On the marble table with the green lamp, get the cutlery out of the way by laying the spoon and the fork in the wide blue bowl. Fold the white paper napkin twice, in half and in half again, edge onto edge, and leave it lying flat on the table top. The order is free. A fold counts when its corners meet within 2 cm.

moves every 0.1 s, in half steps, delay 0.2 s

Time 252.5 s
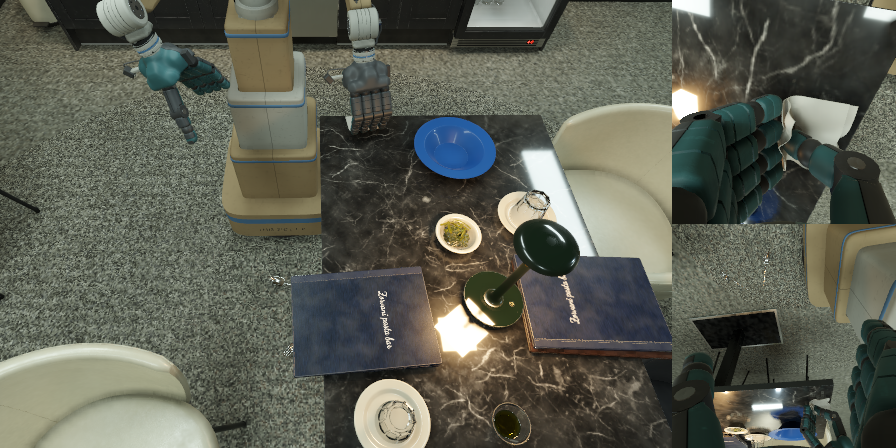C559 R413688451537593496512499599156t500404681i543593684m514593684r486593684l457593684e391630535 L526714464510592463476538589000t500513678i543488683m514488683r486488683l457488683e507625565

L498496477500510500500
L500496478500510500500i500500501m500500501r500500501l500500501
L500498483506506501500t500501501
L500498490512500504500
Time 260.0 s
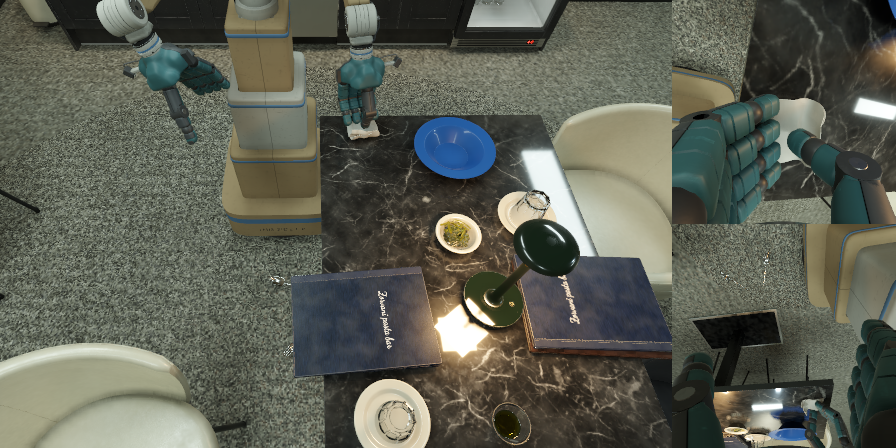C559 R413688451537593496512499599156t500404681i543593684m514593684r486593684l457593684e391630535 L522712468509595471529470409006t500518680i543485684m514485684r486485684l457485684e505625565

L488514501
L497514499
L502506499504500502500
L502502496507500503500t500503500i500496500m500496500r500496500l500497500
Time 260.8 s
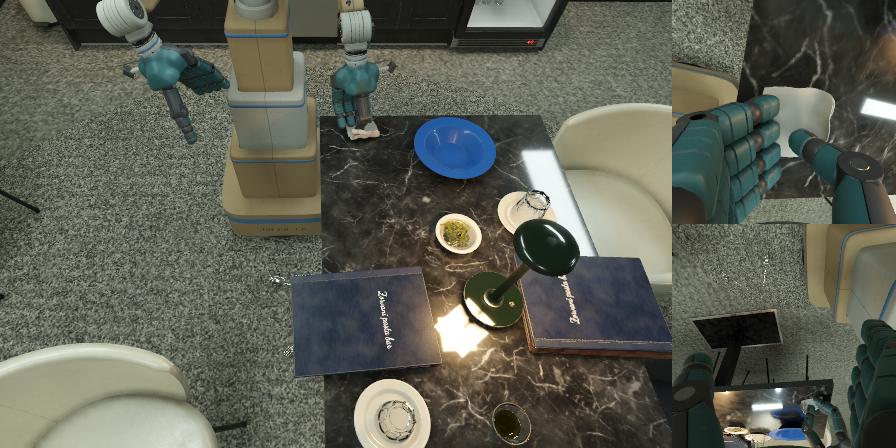C559 R413689451537593496512499599156t500404681i543593684m514593684r486593684l457593684e391630535 L519715466508597475529474408009t500519681i543484683m514484683r486484683l457484683e502626561

L504502495507500503500t500504500i500491501m500491501r500491501l500496501
L503502498507500503500t500504500i500491501m500491501r500491501l500496501
L503504498507498503500t500505499i500491500m500491500r500491500l500497500
L503504498508498502500t500505500i500491500m500491500r500491500l500498500
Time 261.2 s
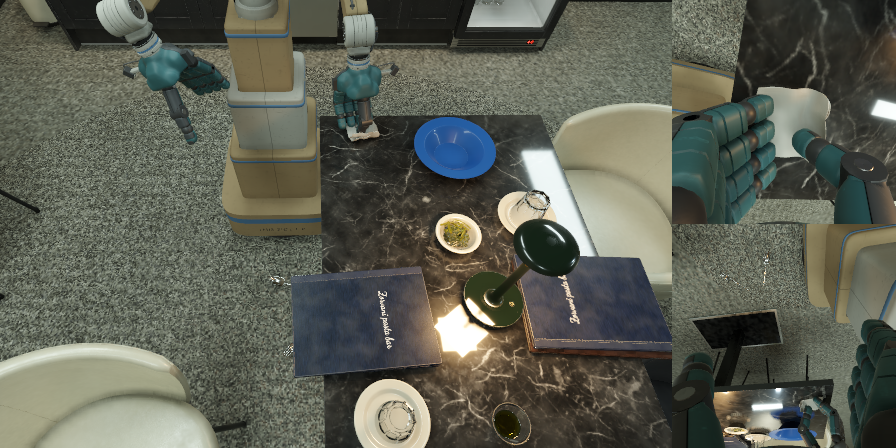C559 R413689451537593496512499599156t500404681i543593684m514593684r486593684l457593684e391630535 L520714464506598481529480406019t500523681i543478683m514478683r486478683l457478683e506627557

L502504499507500503500t500505500i500490500m500490500r500490500l500497500
L502504499507500503500t500505500i500490500m500490500r500490500l500497500
L503504498507500503500t500505500i500490501m500490501r500490501l500498501
L503504498t500506500i500490501m500490501r500490501l500498501
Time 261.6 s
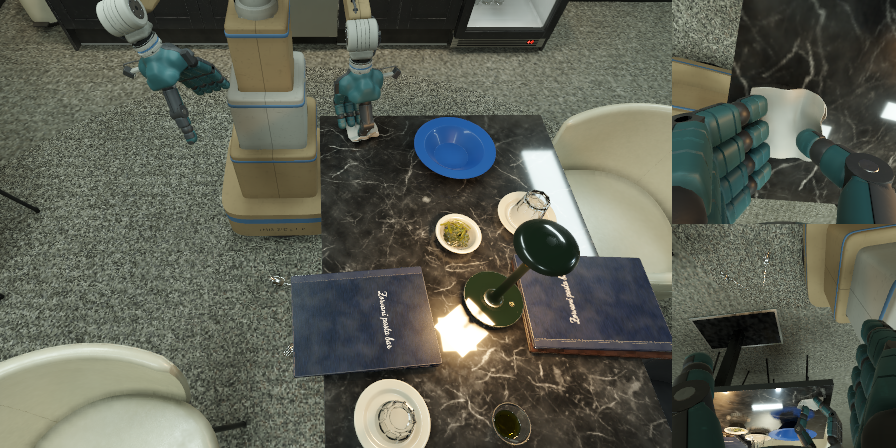C559 R413689451537593496512499599156t500404681i543593684m514593684r486593684l457593684e391630535 L520715463504599486530486406031t500528680i543471683m514471683r486471683l457471683e508628552

L502504499504500502500t500505500i500491501m500491501r500491501l500499501
L502504499506500501500t500506500i500490500m500490500r500490500l500498500
L503504498506500501500t500505500
L503504498504500502500t500506500i500491500m500491500r500491500l500499500
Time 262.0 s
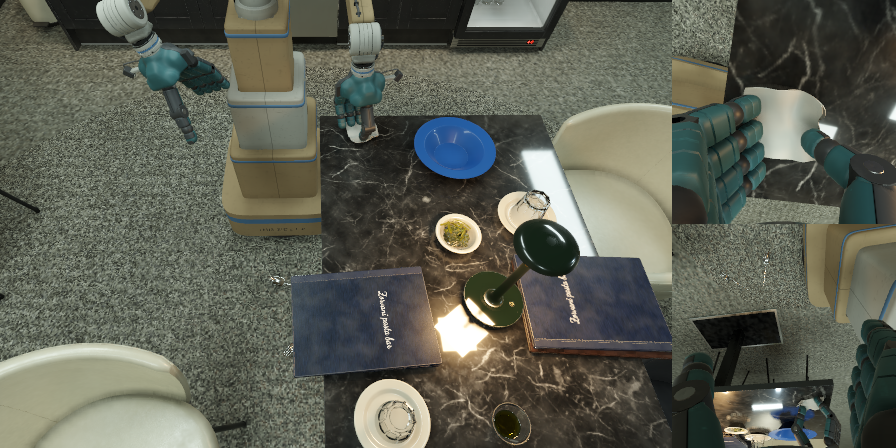C559 R413689451537593496512499599156t500404681i543593684m514593684r486593684l457593684e391630536 L520715461503600491530490405042t500534680i543465683m514465683r486465683l457465683e511629549

L503504498504500502500
L502504499504500502500t500506500i500491501m500491501r500491501l500500501
L502504499503500501500
L502502499503500501500t500506500i500492500m500492500r500492500l500499500
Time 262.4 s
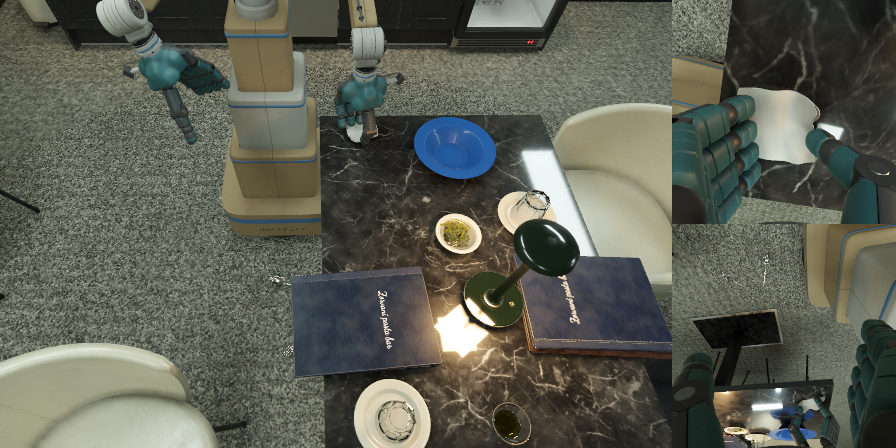C559 R413689451537593496512499599156t500404681i543593684m514593684r486593684l457593684e391630536 L521715460501600495530495405054t500539680i543459683m514459683r486459683l457459683e513629544

Li500493500m500493500r500493500l500501500
hold
Li500497500m500497500r500497500
Li500498500m500498500r500498500
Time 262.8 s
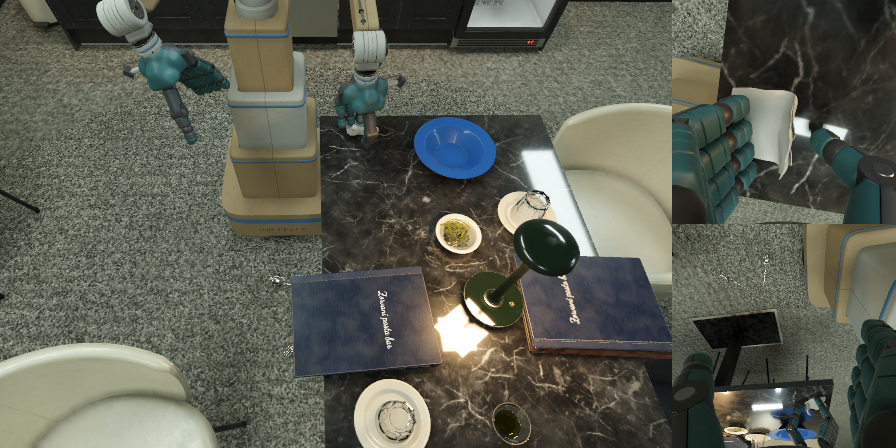C559 R413689451537593496512499599156t500404681i543593684m514593684r486593684l457593684e391630536 L521715459501600497530497405064t500544680i543453683m514453683r486453683l457453683e514629542

Li500499500m500499500r500499500
Li500500501m500500501r500500501
Li500501500m500501500r500501500
L499502503i500501500m500501500r500501500
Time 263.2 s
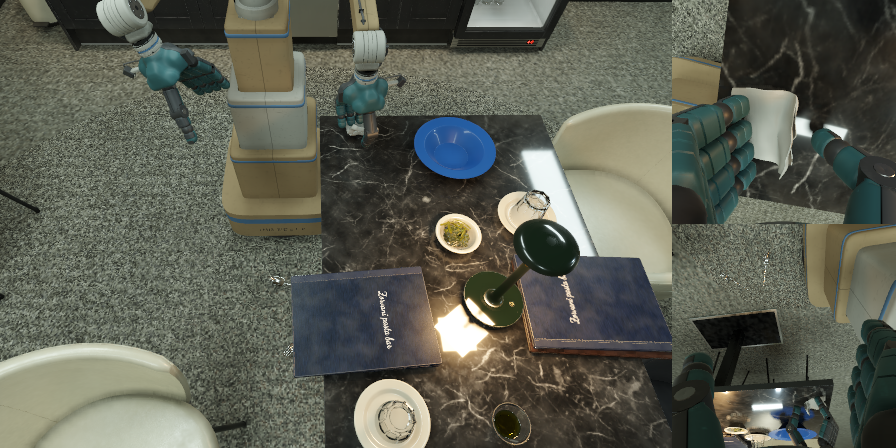C559 R413688451537593496512499599156t500404681i543593684m514593684r486593684l457593684e391630536 L521715459501600497530497405065t500545680i543453683m514453683r486453683l457453683e514629542

Li500502500m500502500r500502500
hold
Li500502500m500502500r500502500
L502502499497496499500i500502500m500502500r500502500
L504502492496490498500i500503500m500503500r500503500
L505500489494486499500
